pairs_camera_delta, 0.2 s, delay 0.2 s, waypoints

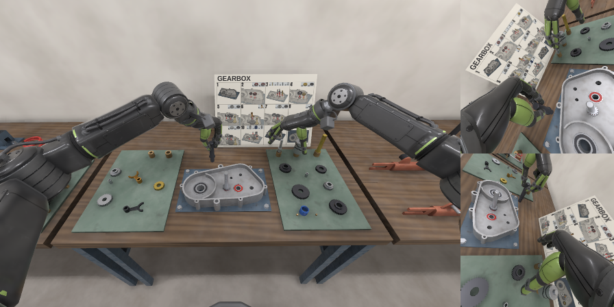R 195 -26 631, 0 73 68, -87 -34 36, 96, tips 15 -12 123, 21 106 124, 4 106 125, -13 107 122, -28 104 102. L -61 -29 611, 0 73 68, -63 53 -57, 8, tips 16 -33 124, 23 -54 125, 6 -57 124, -10 -43 56, -22 -42 51. Base. Head 0 43. Camera 536, 0 -73 -68

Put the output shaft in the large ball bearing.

R: position x=+0 y=+0 z=+0 rotation rx=+0.1 ry=+0.0 rz=+0.0 thumb thumb_x=+0 thumb_y=+0 thumb_z=+0 | L: position x=+62 y=+22 z=-23 rotation rx=+0.0 ry=+0.1 rz=+0.0 grip=-8 thumb thumb_x=+0 thumb_y=-13 thumb_z=-4 index index_x=-1 index_y=+5 index_z=-1 middle middle_x=+0 middle_y=+6 middle_z=-3 ring ring_x=+0 ring_y=+0 ring_z=+0 little little_x=+0 little_y=+0 little_z=+0 | base forward=+0 left=+1 turn_left=+0.0 | head pan=+0.1 tilt=+0.0
